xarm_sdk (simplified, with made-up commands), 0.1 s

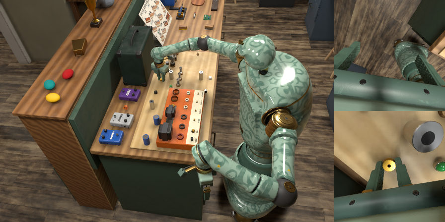R 550 -516 825, 0 -1 -100, -75 66 0, 24. L 440 399 1043, 0 0 -100, 0 -100 0, 110. Base. Camera 555 954 2079, -1 -68 -73, -99 10 -8
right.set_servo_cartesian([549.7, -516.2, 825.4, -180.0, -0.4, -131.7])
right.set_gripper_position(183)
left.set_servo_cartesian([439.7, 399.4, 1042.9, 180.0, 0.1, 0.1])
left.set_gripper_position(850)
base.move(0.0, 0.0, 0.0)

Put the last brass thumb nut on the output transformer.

right.set_servo_cartesian([550.1, -516.5, 825.8, -180.0, -0.4, -131.7])
right.set_gripper_position(97)
left.set_servo_cartesian([439.7, 399.4, 1042.8, 180.0, 0.1, 0.1])
base.move(0.1, 0.1, 0.0)
